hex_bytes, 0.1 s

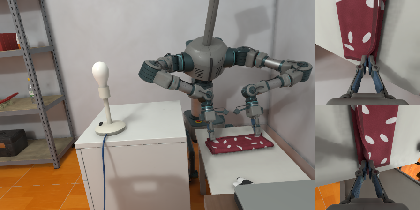R 231 541 1023, 5 91 -42, 10 -42 -90, 5. L 470 544 1048, 5 91 -41, -11 42 90, 4. Base. Camera 1031, -3 32 95, 100 9 0

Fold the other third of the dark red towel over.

80B7E27EC7E97F57FAB7D8058107F17FA806818B6B800800800
